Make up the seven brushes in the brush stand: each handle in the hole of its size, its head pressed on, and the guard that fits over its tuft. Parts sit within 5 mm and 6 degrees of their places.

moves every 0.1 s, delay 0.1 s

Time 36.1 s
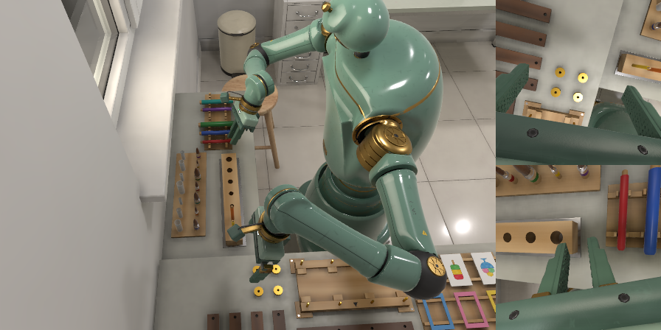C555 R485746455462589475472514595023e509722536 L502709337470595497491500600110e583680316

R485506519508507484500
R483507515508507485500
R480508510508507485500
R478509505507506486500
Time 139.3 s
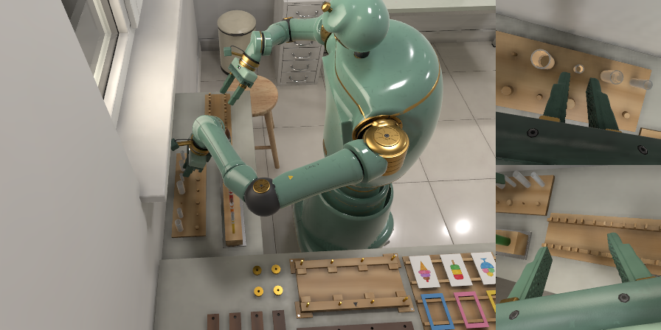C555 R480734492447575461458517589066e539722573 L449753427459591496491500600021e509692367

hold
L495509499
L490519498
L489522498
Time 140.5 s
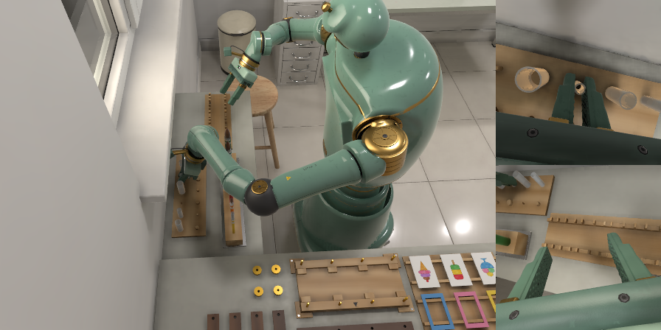C555 R480734492447575461458517589066e539722573 L444762426458591496491500600010e509698370

L500498500
L500490500
L503481500
L516477501
L529476500
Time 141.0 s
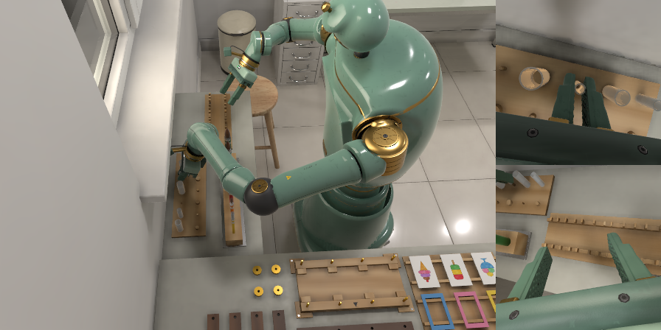C555 R480734492447575461458517589066e539722573 L445757426458591496491500600010e509694368

L532471492
L530468482
L523468471
L515470462
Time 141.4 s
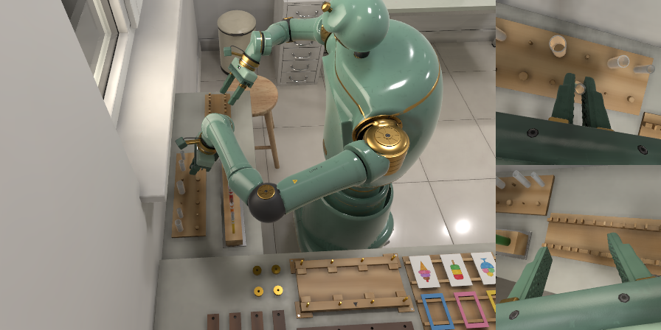C555 R480734492447575461458517589066e539722573 L458744421457590497491500600010e514686355

L511470459
L511469458
L511468458
L512470458
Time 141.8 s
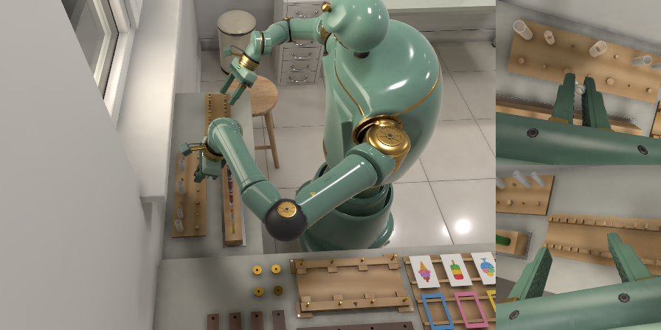C555 R480734492447575461458517589066e539722573 L463733406458591497491500600010e521681344

L512471459
L514473462
L522484474
L529495488
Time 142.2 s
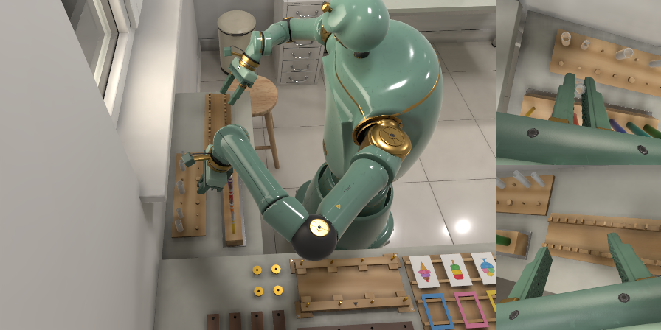C555 R480734492447575461458517589066e539722573 L468720388458591497491500600010e534675332

L531501497
L531504501
L528505501
L523504501
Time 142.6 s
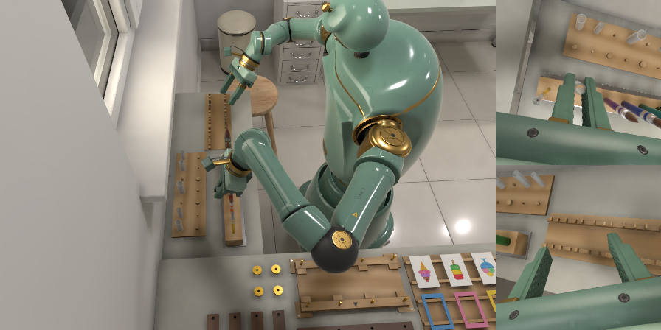C555 R480734492447575461458517589066e539722573 L481720385458590496491500600010e543675326

L514503501
L505501501
hold
hold
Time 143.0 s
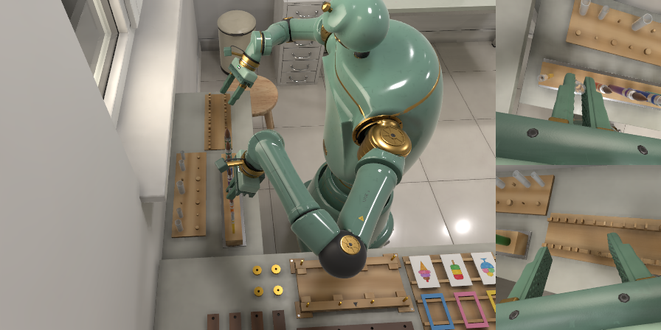C555 R480734492447575461458517589066e539722573 L487721386458591496491500600010e546676325

L501507500
L501515500e501503499
L501518500
L501516500
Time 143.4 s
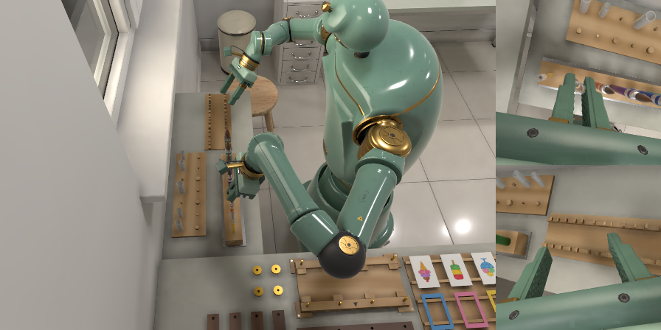C555 R480734492447575461458517589066e539722573 L487724386458591496491500600010e546677325

L501514500
L501511500
L500506500
hold
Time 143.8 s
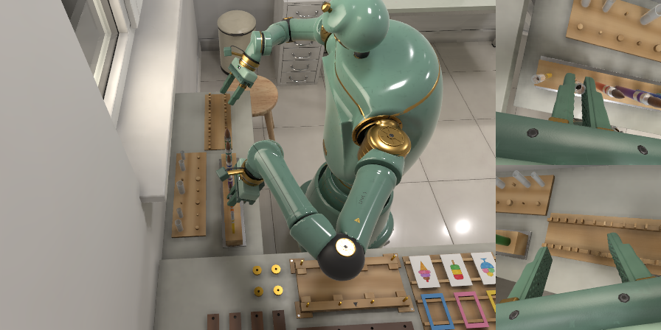C555 R480734492447575461458517589066e539722573 L487731386458591496491500600010e546679324

L501501500
hold
L501501500500500500514
L500501500500500500513
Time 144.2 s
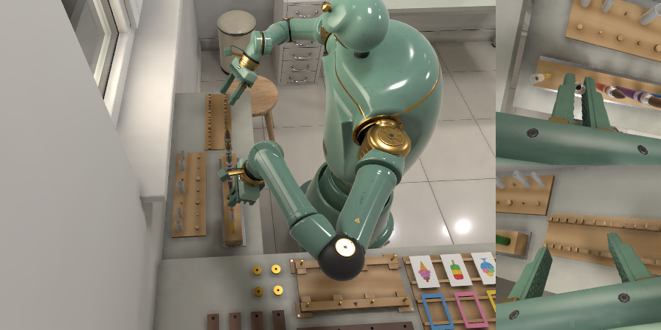C555 R480734492447575461458517589066e539722573 L487731386458591496491500600010e546680324

hold
hold
L499499500
L488497499
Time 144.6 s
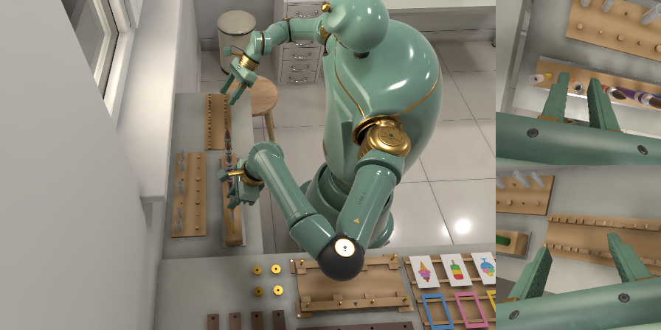C555 R480734492447575461458517589066e539722573 L487731386458591496491500600023e546680324

L474496498
L461496500
L454497505
L460502520
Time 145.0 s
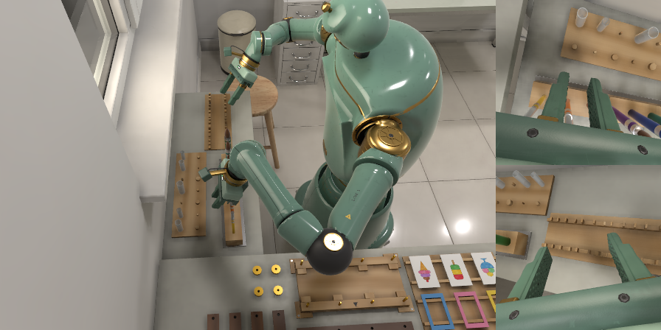C555 R480734492447575461458517589066e539722573 L471730386458591496491500600023e537680330

L470507535
L481511545
L488514550e466503537
L492515551
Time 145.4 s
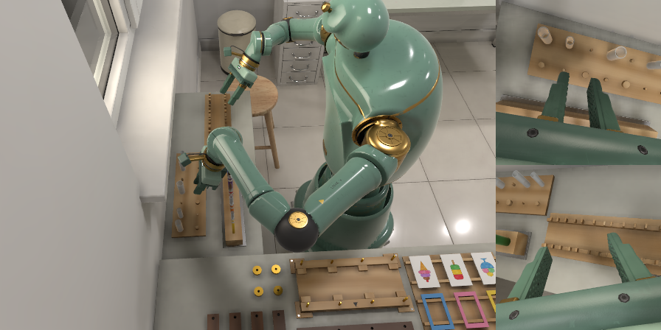C555 R480734492447575461458517589066e539722573 L462734401458591496491500600023e525681340

L493515551
L494516550
L494515550
L493515551
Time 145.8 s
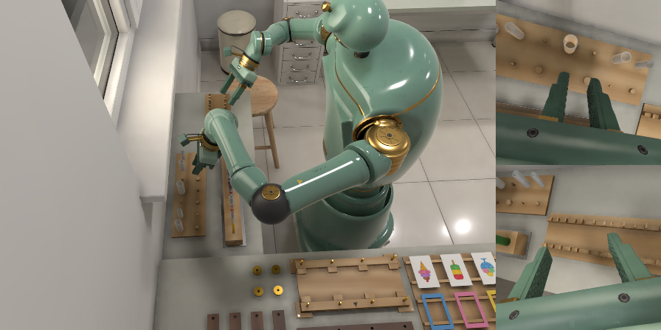C555 R480734492447575461458517589066e539722573 L458741423458591496491500600023e513684357

L492515551
L489516548e487507547
L486516542e491504545
L482514526e496505532
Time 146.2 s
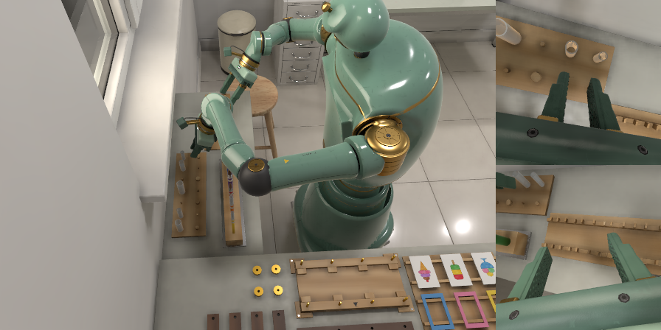C555 R480734492447575461458517589066e539722573 L454748444458591496491500600023e505688378

L482511510
L488506501
hold
hold
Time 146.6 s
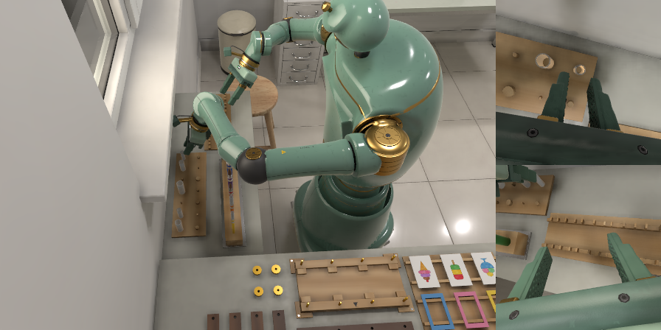C555 R480734492447575461458517589066e539722573 L447752449458591496491500600023e504690388

hold
hold
Le498488502
Le497476506
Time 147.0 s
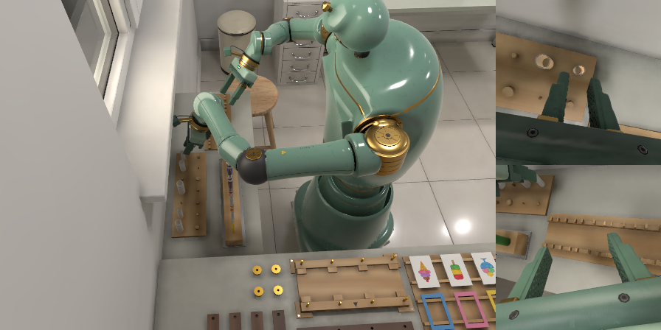C555 R480734492447575461458517589066e539722573 L447752449458591496491500600023e504690387

L501499501e498471508
Le500471509
Le501472511
Le502472513
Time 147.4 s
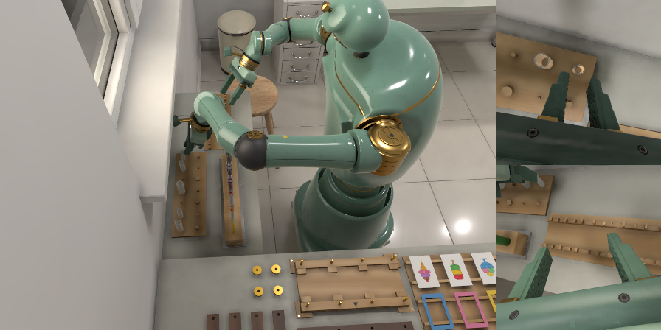C555 R480734492447575461458517589066e539722573 L448752449458590496491500600023e504676392

L500499499e503476512
hold
hold
hold
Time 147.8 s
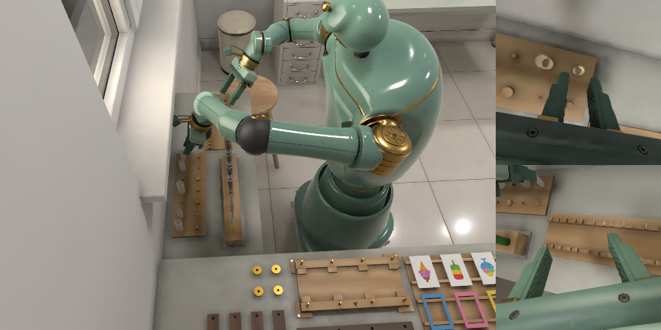C555 R480734492447575461458517589066e539722573 L447752449458591496491500600023e504670395

hold
L495510500
L490520500
L490523500
L491519500
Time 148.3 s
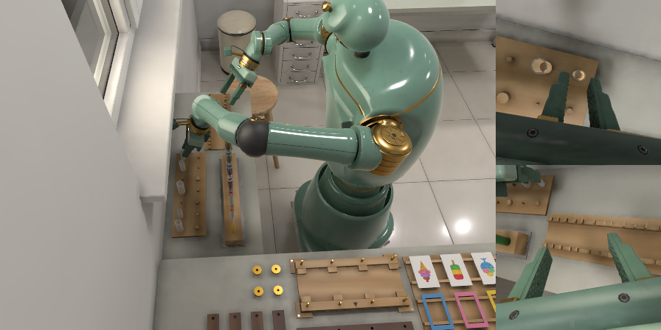C555 R480734492447575461458517589066e539722573 L444758449458591496491500600023e504676397

L495511499
hold
hold
L501499500500500500477
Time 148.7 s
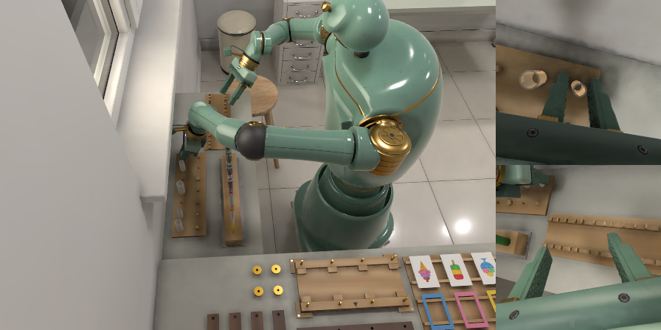C555 R480734492447575461458517589066e539722573 L443762448458591496491500600023e504679398

hold
hold
hold
L500498500
L500490500
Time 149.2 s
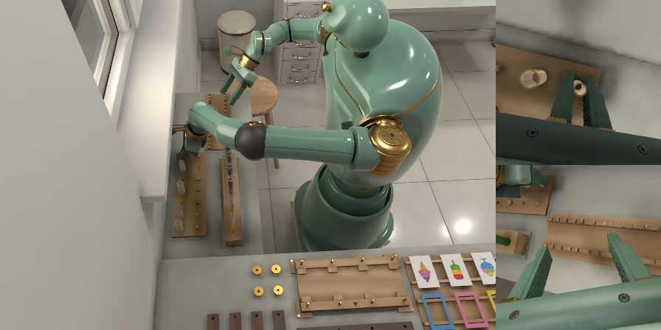C555 R480734492447575461458517589066e539722573 L443762448458591496491500600012e504679398

L502481499
L511476491500500501500
L520474482
L526476473500500501500
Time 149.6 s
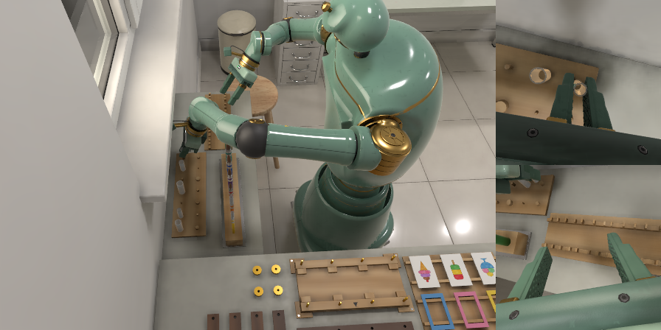C555 R480734492447575461458517589066e539722573 L446754446457590496491500600012e504669391

L528479467
L526478464500499499500
L522475463500499497500
L520472463500499496500e518474465
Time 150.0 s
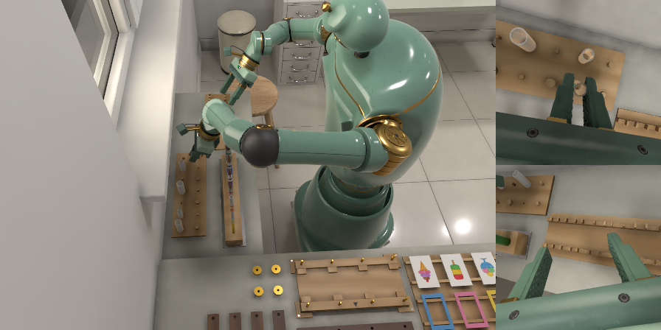C555 R480734492447575461458517589066e539722573 L457744432456590497491499600012e510658374

L521471464500500496500
L525472466
L528474468
L530476469499500500500
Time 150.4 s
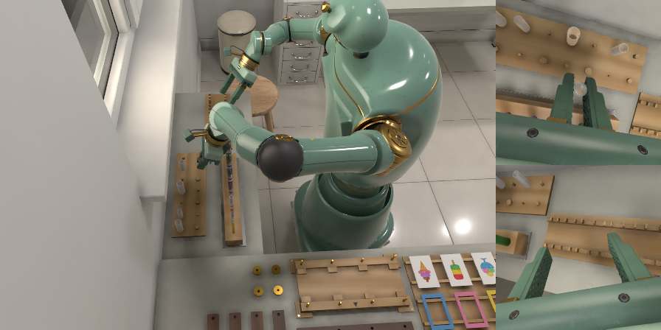C555 R480734492447575461458517589066e539722573 L466732417459591497491499600012e520648359

L532477469
L533479469499500500500
L531481470500500501500e534500464
L525487476e527509468
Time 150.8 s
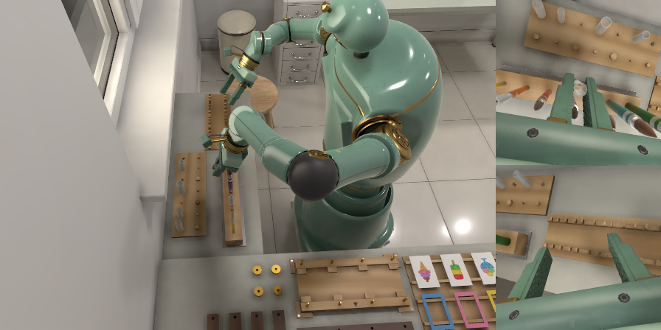C555 R480734492447575461458517589066e539722573 L478723405458591497491499600012e531644347

L518494483e518512477
L510498491e508508490
Le502504497
hold
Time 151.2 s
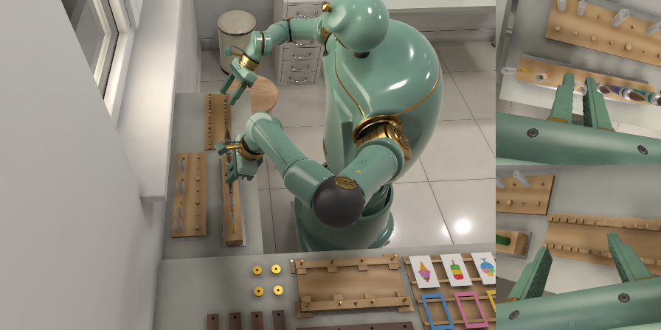C555 R480734492447575461458517589066e539722573 L486719397458591497491499600012e540648337

hold
hold
hold
L500508499
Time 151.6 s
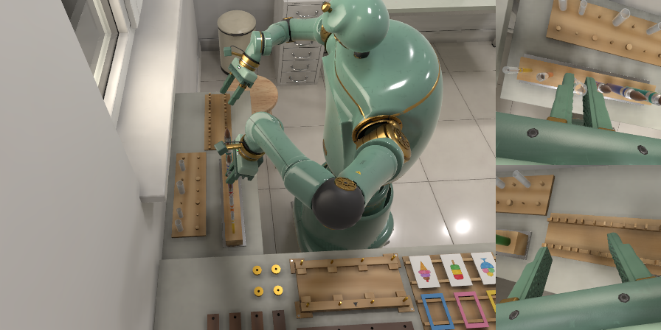C555 R480734492447575461458517589066e539722573 L486719397458591497491499600012e540648337

L500516499
L500519499
L501518500
L501515500
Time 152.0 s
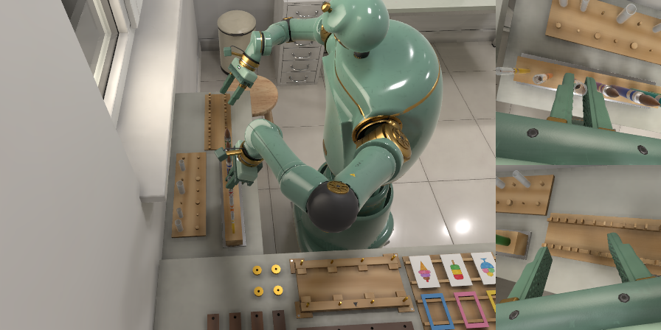C555 R480734492447575461458517589066e539722573 L486726397458591497491499600012e538651337

L501511500
L500506500
hold
hold
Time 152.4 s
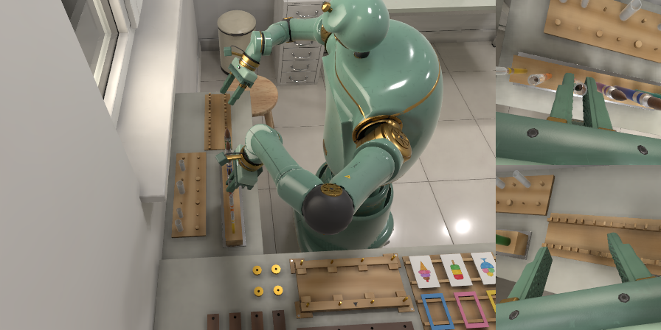C555 R480734492447575461458517589066e539722573 L486730397458591497491499600012e536653337

hold
L501501500499500500515
L501501500499500500513
hold
hold
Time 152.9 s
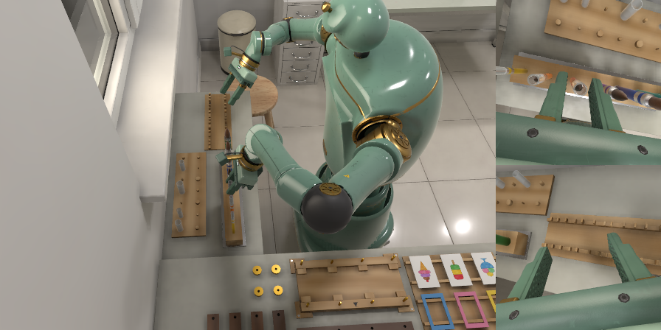C555 R480734492447575461458517589066e539722573 L486730397458591496491500600025e536653337

L494499499
L481497498
L467498498e491499507
L456501497500500501500e486501511
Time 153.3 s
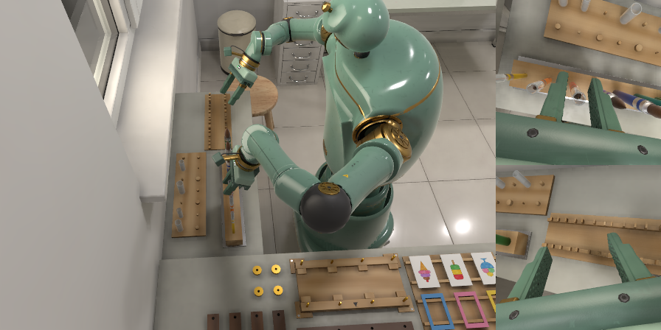C555 R480734492447575461458517589066e539722573 L482730397458591496491500600025e535653338

L454511496500500502500e482509512
L459525495500500503500e480517511
L466536494500500504500
L470540495500500504500
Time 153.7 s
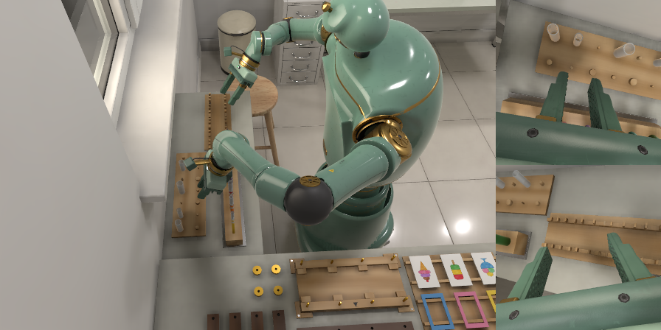C555 R480734492447575461458517589066e539722573 L464735395456590496491500600025e527657343

L475536496500500504500
L482528496
L489517497
L496507499
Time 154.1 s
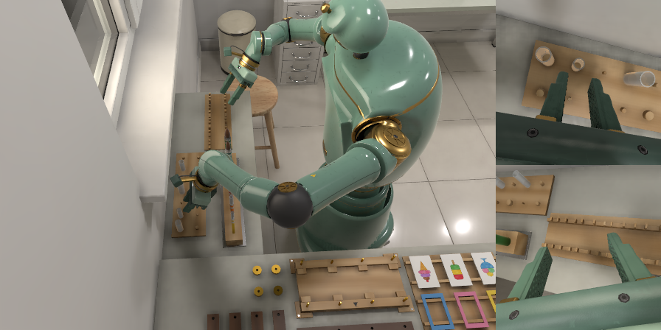C555 R480734492447575461458517589066e538722573 L452752393453588496491500600025e520669347

hold
L501499500500500501500
hold
hold
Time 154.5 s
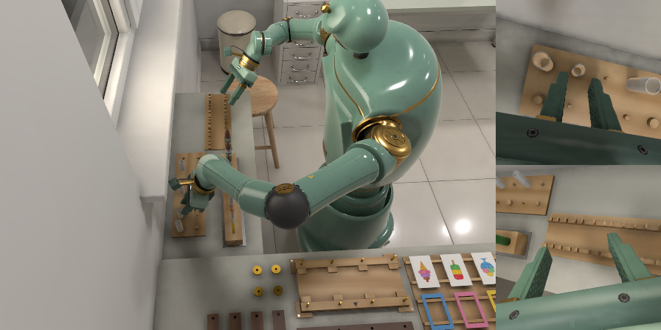C555 R480734492447575461458517589066e538722573 L451753393452588496491500600025e520670347

L495510500
L490520499
L489522499
L491518499
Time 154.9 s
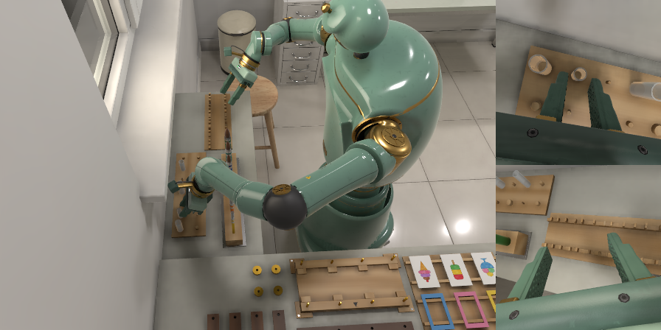C555 R480734492447575461458517589066e538722573 L449757393452588496491500600025e518673349

L495510499e496505506
hold
hold
L501500500500500500475
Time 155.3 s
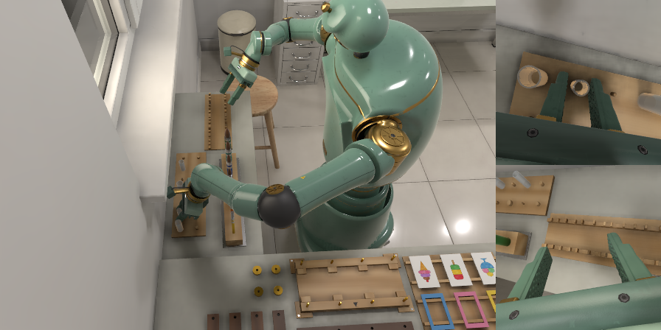C555 R480734492446575461458517589066e539722573 L446762392452588496491500600025e517676351

hold
hold
hold
L500497500
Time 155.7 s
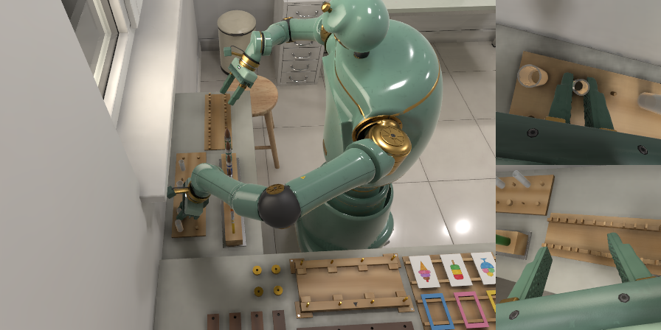C555 R480734492447575461458517589066e539722573 L446762392452588496491500600014e517676351

L500490500
L503481500
L514474501
L524469503
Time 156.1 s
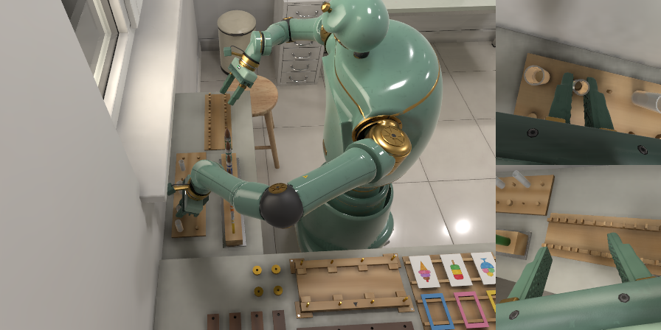C555 R480734492447575461458517589066e539722573 L447757392452587496491500600014e517673350

L528464507
L527460512e512471495
L524458516
L522456518
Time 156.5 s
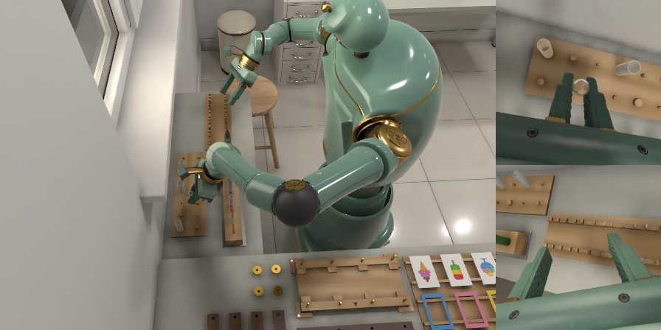C555 R480734492447575461458517589066e539722573 L459741396451587496491500600014e523663345

L520456519
L521457519
L524461517
L527469515e511477503
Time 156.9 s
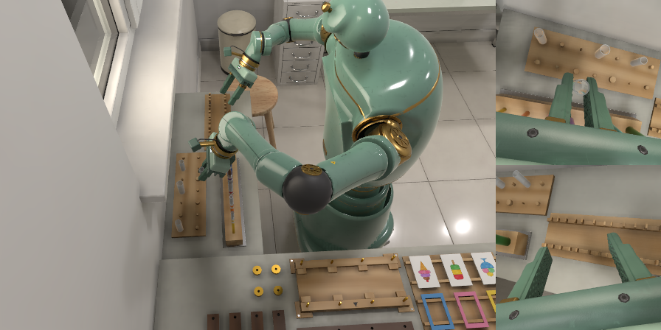C555 R480734492447575461458517589066e539722573 L469720405451587496491500600014e529649346

L529484510e510483501
L531498506
L528504503
L522504502
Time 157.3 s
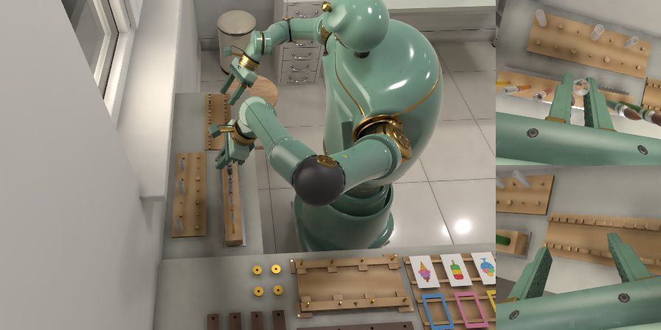C555 R480734492447575461458517589066e539722573 L482717408451587496491500600014e532644346

L513502501
L505500500
hold
hold
L501508500
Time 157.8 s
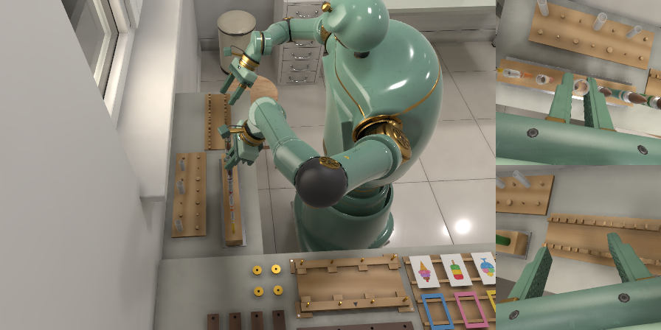C555 R480734492447575461458517589066e539722573 L485717408452588496491500600014e533644345

L502517501
L501521501
L501520500
L501517500
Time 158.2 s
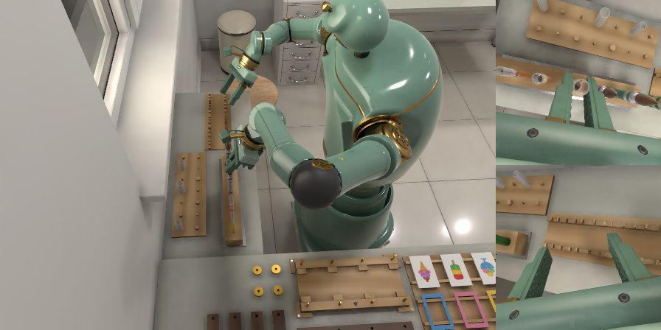C555 R480734492447575461458517589066e539722573 L485725408452588496491500600014e529649346

L501513500
L501506500
hold
hold
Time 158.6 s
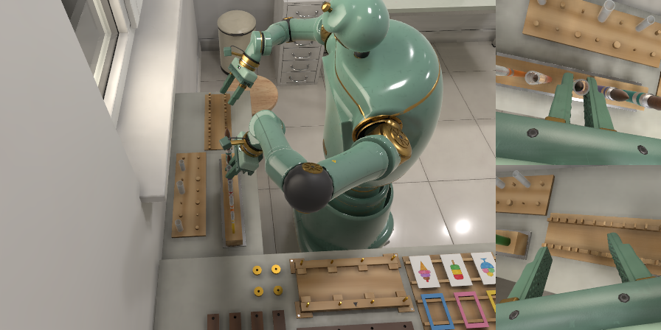C555 R480734492447575461458517589066e539722573 L485729408452587496491500600014e528650346

L500501500
L500501500500500500514
L500501500500500500513
L500500500
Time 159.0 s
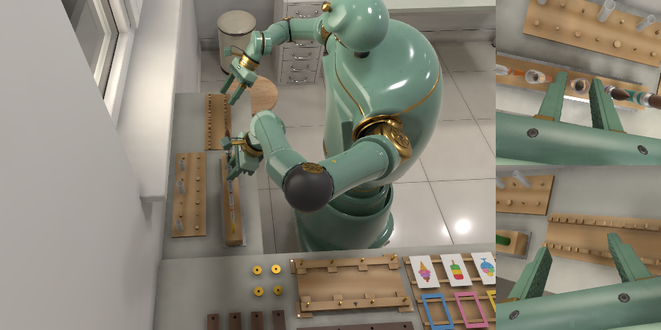C555 R480734492447575461458517589066e539722573 L485729408452587496491500600028e528651347

hold
L499498500
L488498499e499499502
L476497499e497498505
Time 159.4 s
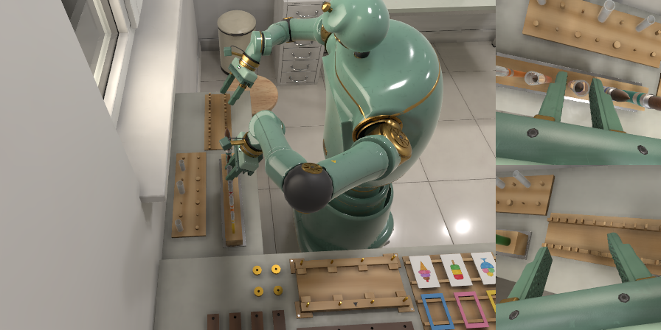C555 R480734492447575461458517589066e539722573 L483729408452587496491500600027e527650347

L465496499500500499500
L458497501
L459505511500500499500
L465514523
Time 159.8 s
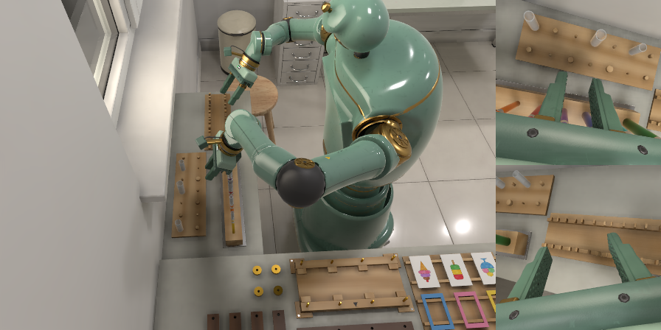C555 R480734492447575461458517589066e539722573 L468729409453588496491500600027e525651350

L477521532500500499500
L487525537500501499500
L491526540501501499500e478518537
L490527540501500499500e480519540
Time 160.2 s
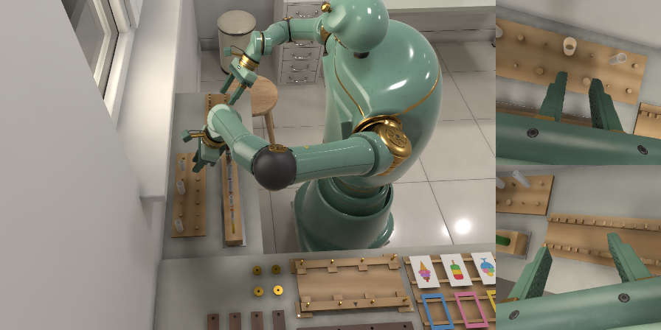C555 R480734492447575461458517589066e539722573 L458740425456590496491500600027e511660368

L486527537501500499500
L483527530500500499500
L482520517500500499500
L484513507
